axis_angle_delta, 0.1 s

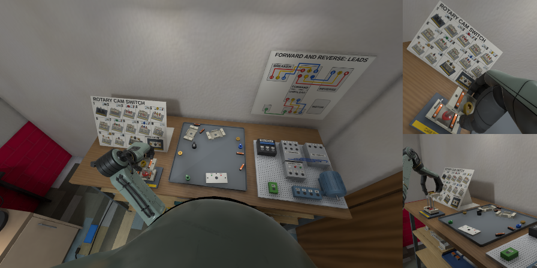R 407 364 141, 0 0 -100, 100 6 0, 51, tips 20 23 149, 28 93 150, 5 93 150, -16 88 146. Base. Camera 103 16 833, 60 13 -79, 21 -98 0

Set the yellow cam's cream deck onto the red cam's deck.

position: -0.7 1.3 -0.2; rotation: 0.32 0.19 0.93 0.6; gripper: 3.7; thumb: 0.1 1.4 -0.2; index: 0.0 -0.9 -0.1; middle: 0.0 -0.5 -0.1; ring: 0.0 0.0 0.0
